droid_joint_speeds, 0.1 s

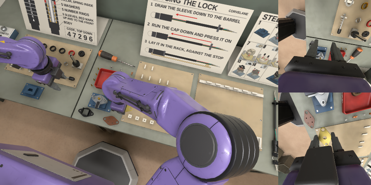R joints 137 17 41 121 -41 -54 -10, 392 -81 91, 0 1 -100, 100 7 0, 43. L joints 157 32 24 130 -34 -60 -19, 385 191 142, 0 0 -100, 100 8 0, 43. Torso joints 707. Base. Camera 218 -217 787, 34 13 -93, 34 -94 0

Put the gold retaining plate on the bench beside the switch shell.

[0.29, 0.67, -0.59, 0.35, -0.35, 0.00, -0.37, 0.65, 0.01, 0.00, 0.00, 0.00, 0.01, -0.01, 0.00, 0.54, -0.003, 0.000, 0.000, 0.00]
